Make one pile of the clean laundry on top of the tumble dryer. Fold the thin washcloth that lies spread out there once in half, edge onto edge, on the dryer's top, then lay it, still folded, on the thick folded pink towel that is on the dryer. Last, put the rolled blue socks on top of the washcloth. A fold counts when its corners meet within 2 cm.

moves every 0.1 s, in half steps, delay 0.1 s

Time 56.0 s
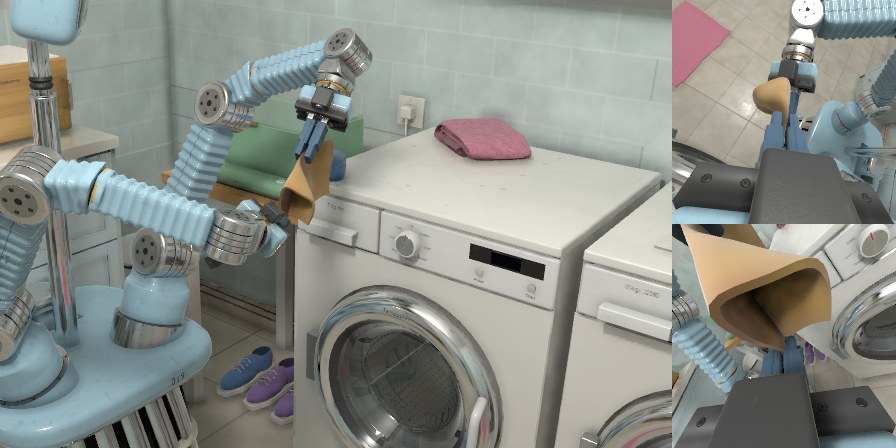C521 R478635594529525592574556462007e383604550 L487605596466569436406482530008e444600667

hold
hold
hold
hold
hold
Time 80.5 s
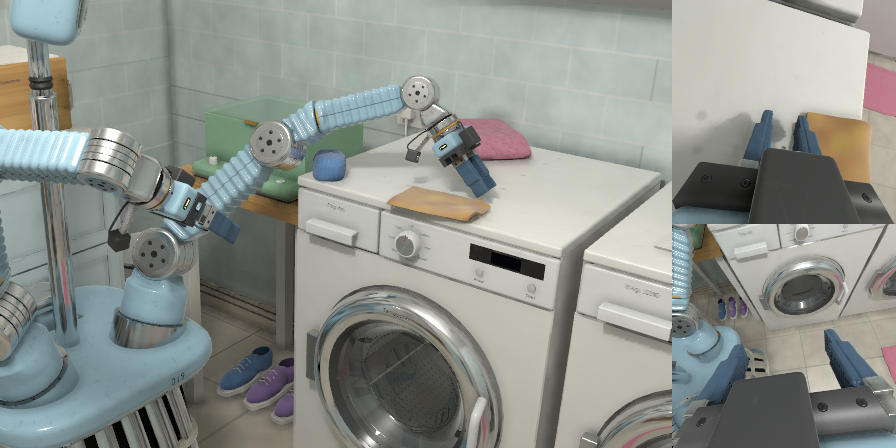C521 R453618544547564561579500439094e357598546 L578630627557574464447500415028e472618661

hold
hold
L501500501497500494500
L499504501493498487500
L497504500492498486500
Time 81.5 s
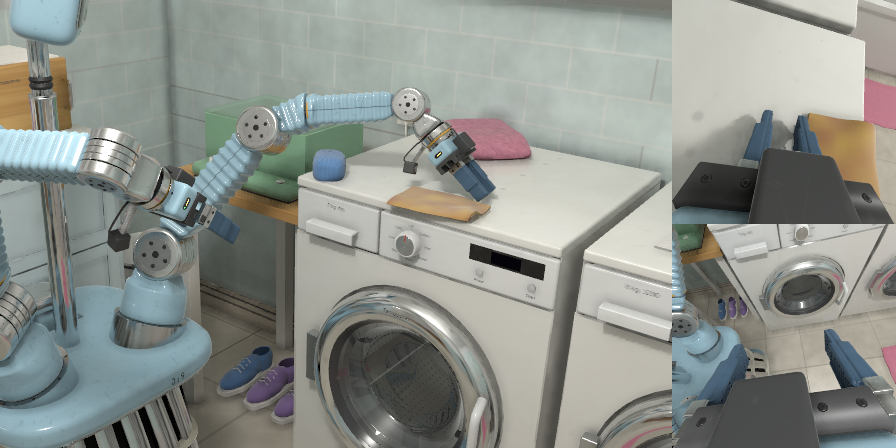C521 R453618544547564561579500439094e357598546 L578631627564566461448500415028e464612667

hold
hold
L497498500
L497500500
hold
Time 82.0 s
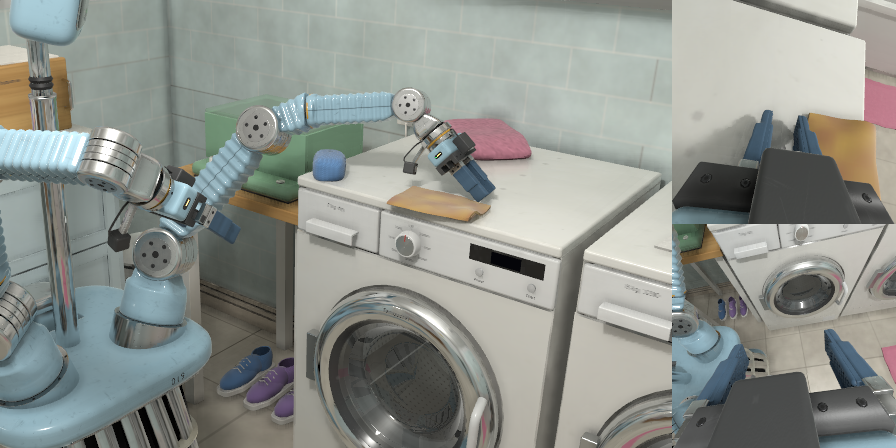C521 R453618544547564561579500439094e357598546 L578632627564566461448500415028e464612667

L499500499
hold
L499500499
L499500499
L502500496
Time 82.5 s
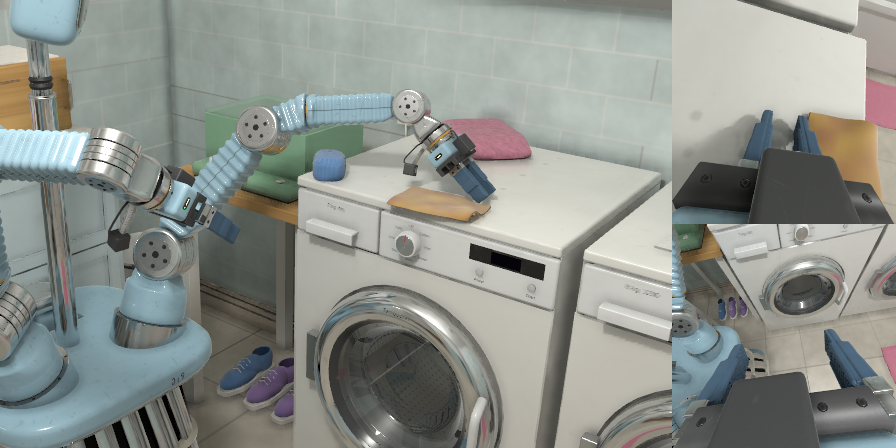C521 R453618544547564561579500439094e357598546 L578632627564566461448500415028e464612667

L503498494
L504498493
L506498494
L507498493
L507500493
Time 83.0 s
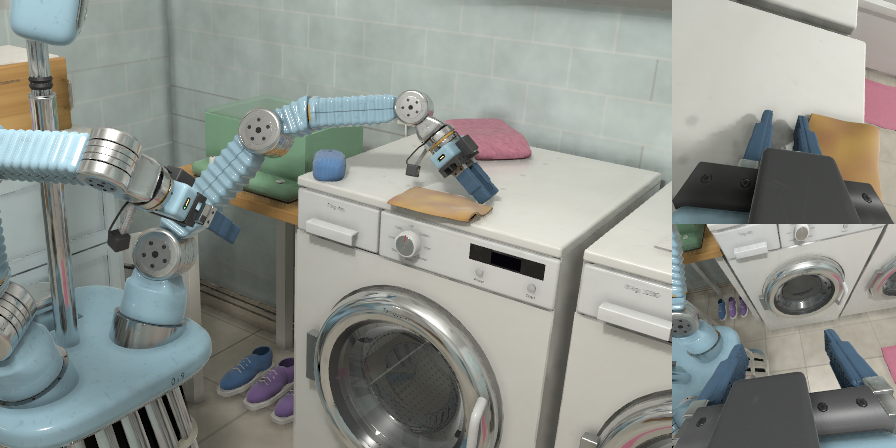C521 R453618544547564561579500439094e357598546 L579632625564566461448500415028e466613666

L506498494
L503498497
L500498497
hold
hold
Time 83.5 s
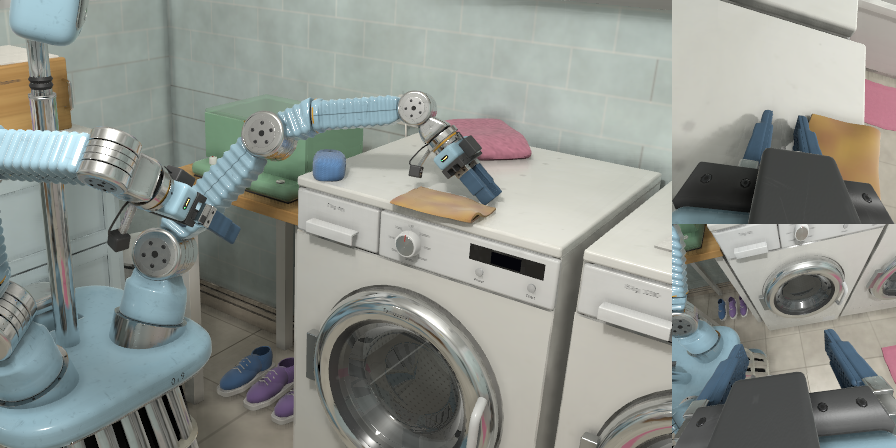C521 R453618544547564561579500439094e357598546 L580632624564566461448500415028e467614665

L499476499
L496458496499502499492
L485460476
L473474457501502501490
L465482445501502501500
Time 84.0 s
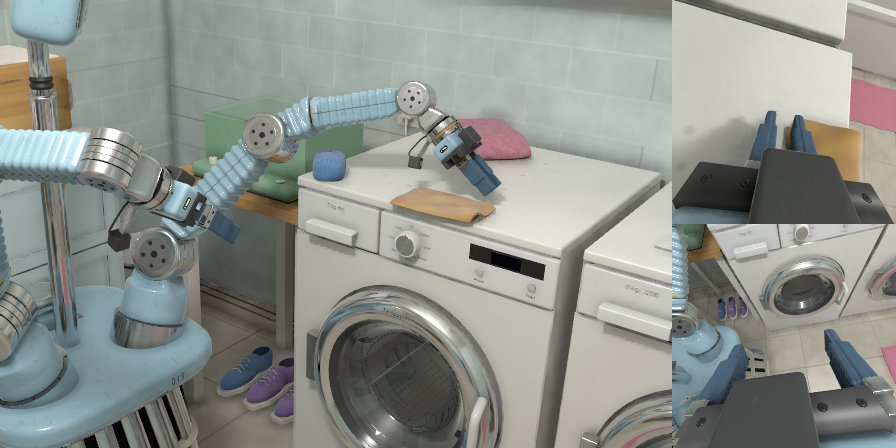C521 R453618544547564561579500439094e357598546 L578626619564566460447500415013e468614662

L462488442501504501494
L460490441501504501500
L462494442501502501495
L469502453501502501500
L477512464501502501500
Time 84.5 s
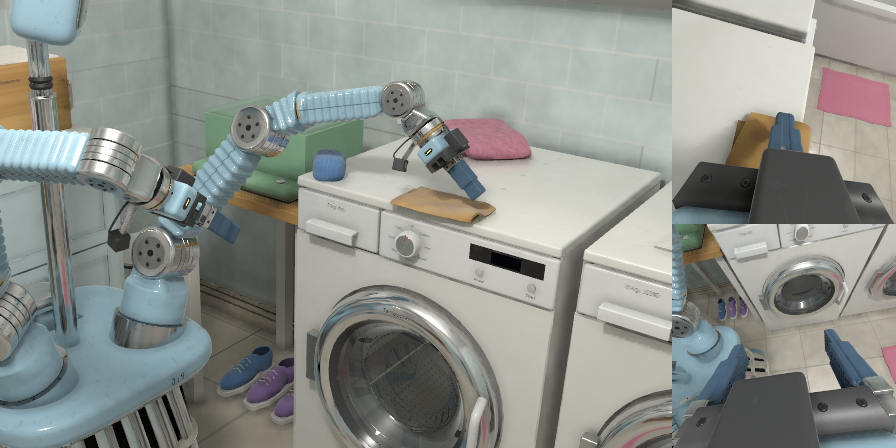C521 R453618544547564561579500439094e357598546 L569625605562567460445500416000e463610659

L488518481
L493520496
L497512503
hold
hold
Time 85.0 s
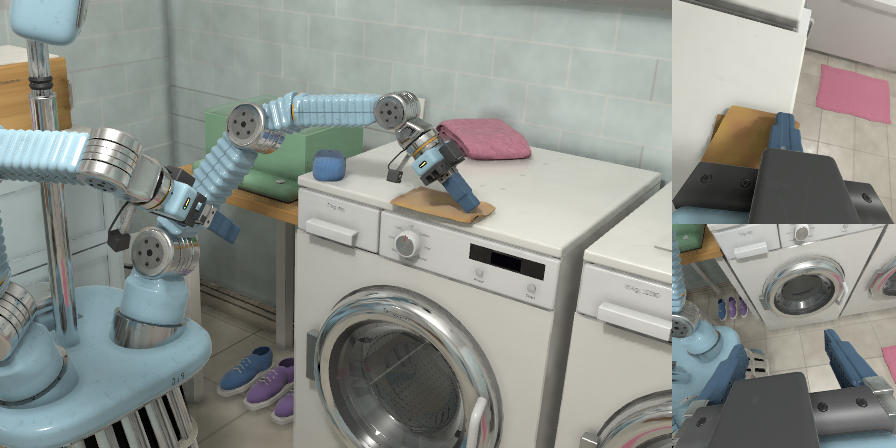C521 R453618544547564561579500439094e357598546 L567629602561568459445500417000e461608659

L497496500
hold
L497498500
L497500500
L499502501
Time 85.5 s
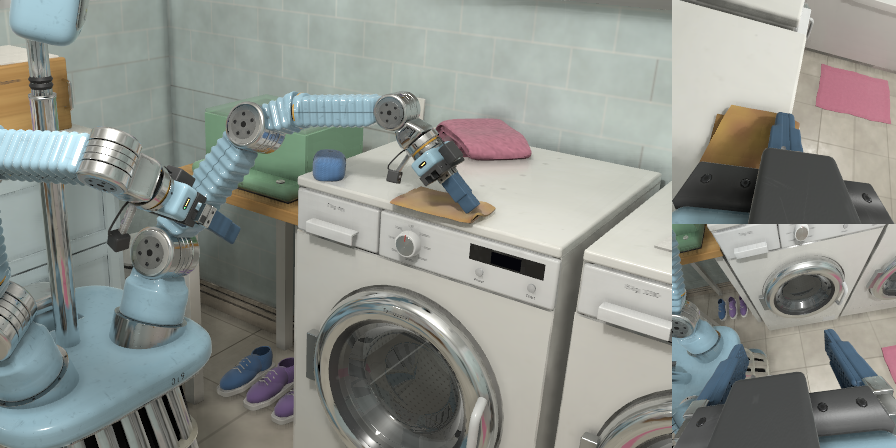C521 R453618544547564561579500439094e357598546 L567630602561568459445500417000e461608659

L499504501
L497504500
L497504500
L500504500
L500504500
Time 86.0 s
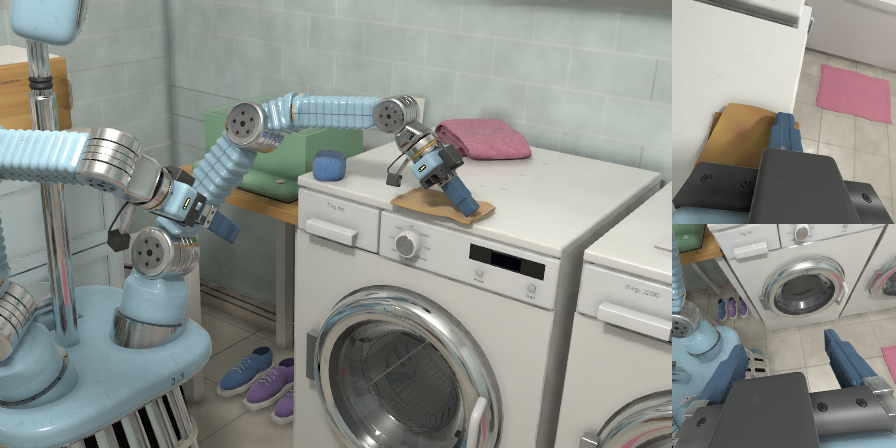C521 R453618544547564561579500439094e357598546 L567631602561568459445500417000e460608660

hold
hold
hold
hold
L496474498501500501514
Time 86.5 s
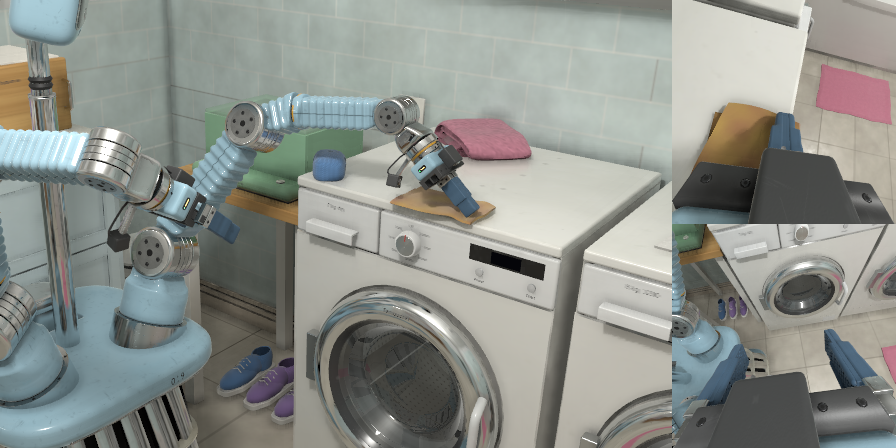C521 R453618544547564561579500439094e357598546 L567631602561568459445500417000e460608660

L489454497506500500526
L473452492520502486500
L461464488536504474516
L454474486545504466500
L452484487549502464506
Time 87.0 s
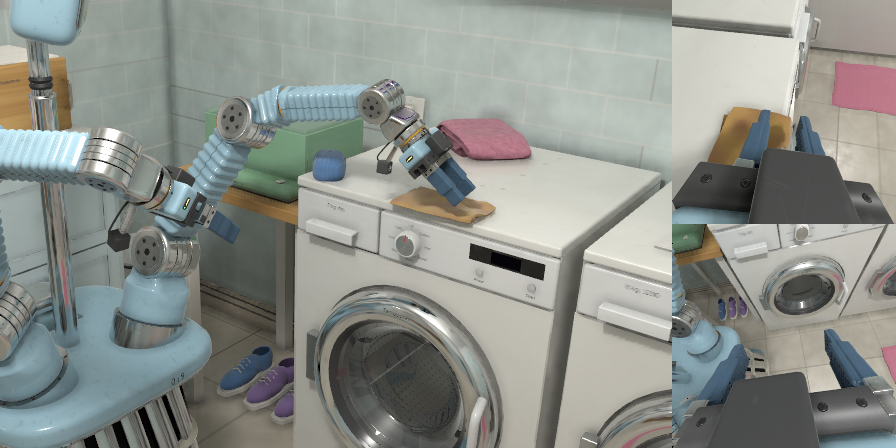C521 R453618544547564561579500439094e357598546 L561623600569566471444523420034e456605658

L455492490549504464500
L458496493549504464503
L463506499549504464500
L467512503549504464500
L470520509549502464500
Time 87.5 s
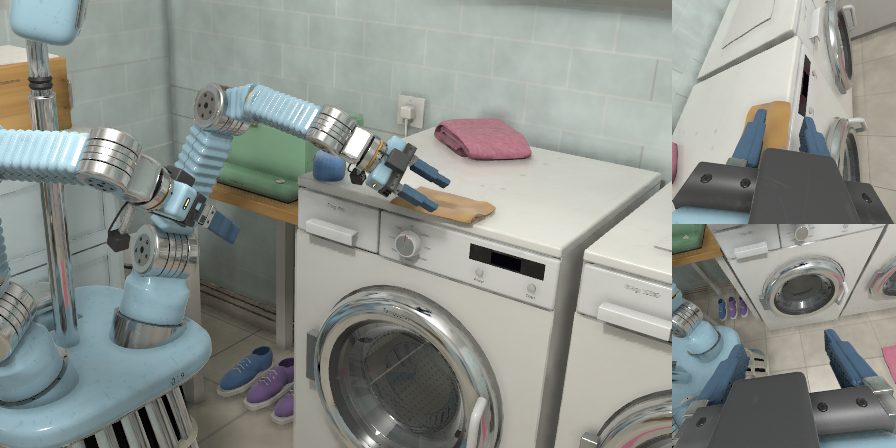C521 R453618544547564561579500439094e357598546 L549624599590544496461576448043e443599661

L471524511549502464500
L474524511548504463500
L474524511545502466500
L479520509537502473500
L486514505527502479500
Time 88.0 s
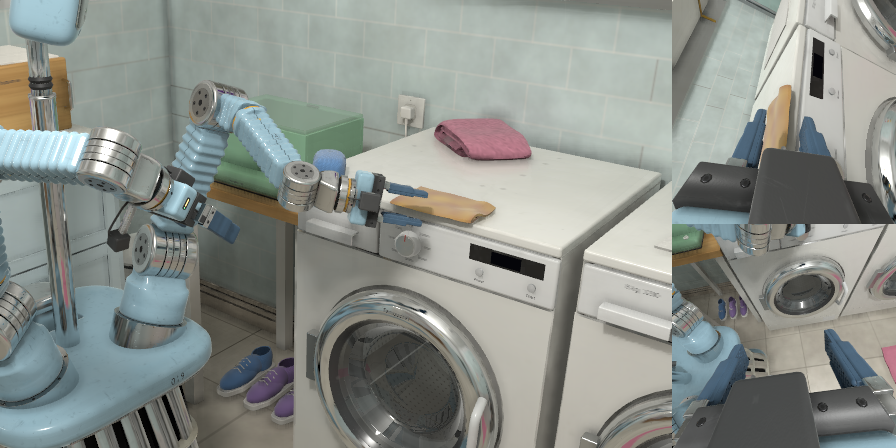C521 R453618544547564561579500439094e357598546 L543630601599515505486597483043e441598662

L493506504514500489500
hold
hold
hold
hold
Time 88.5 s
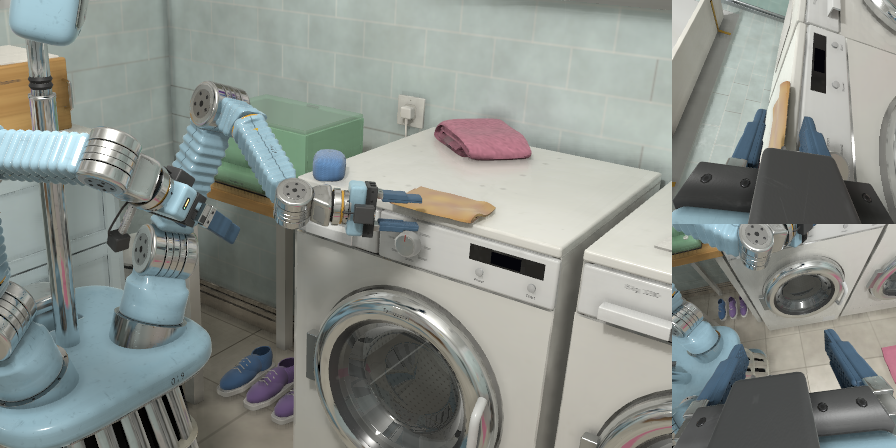C521 R453618544547564561579500439094e357598546 L542632602600508505493599492043e442598661

L499498501
L500498503
hold
hold
hold
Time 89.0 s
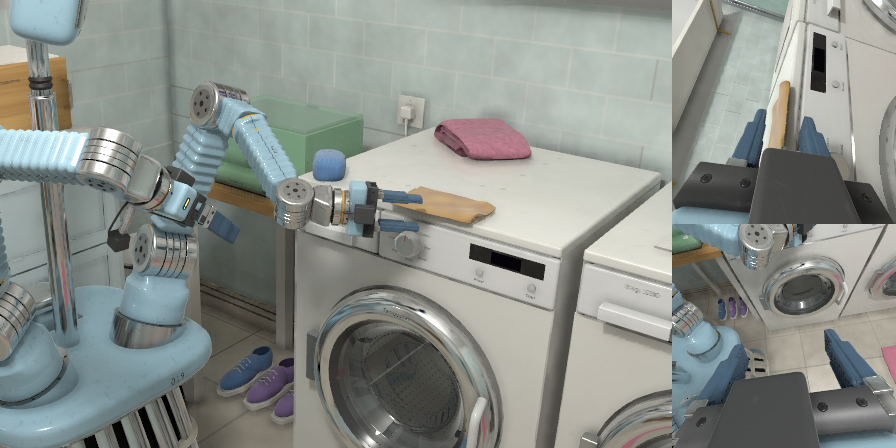C521 R453618544547564561579500439094e357598546 L542632602600508505493599492043e442598661

L503484500488498508500
L506472500474494516496
L510464499463490525500
L517462500457490530496
L525466506453486531500
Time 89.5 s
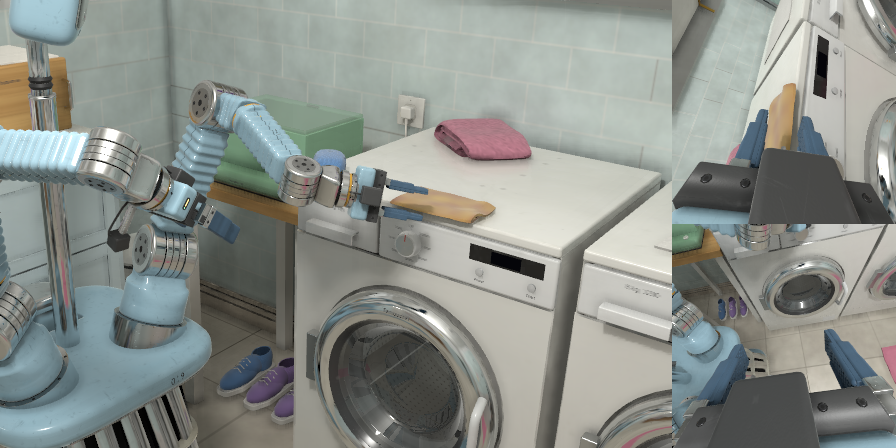C521 R453618544547564561579500439094e357598546 L544627601597523507480593471035e441598661

L531472512453482528496
L538482517454480527500
L543488522453478526497
L546490525453476523500
L546490525453476520496
